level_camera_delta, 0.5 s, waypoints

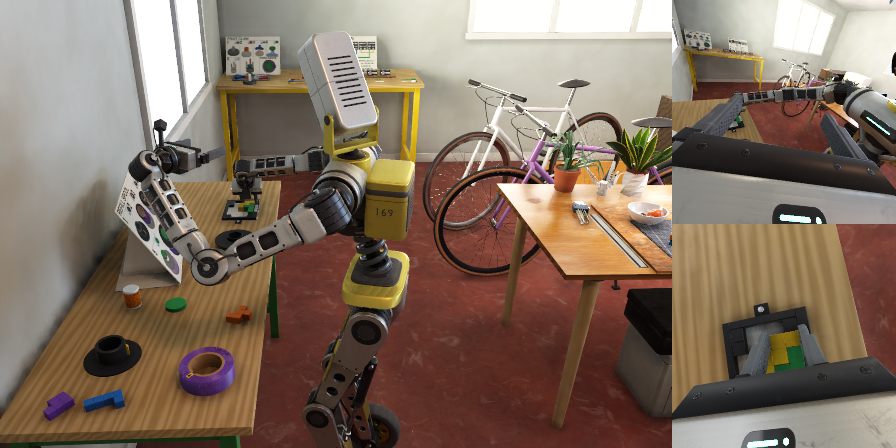R -339 920 2019, -3 83 56, 100 0 5, 39. L -353 499 1434, 48 7 88, 88 2 -48, 110. Base. Camera 951, 0 45 89, 100 0 0

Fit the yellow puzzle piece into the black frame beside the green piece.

R500501500500500500515 L500500500 B500500500
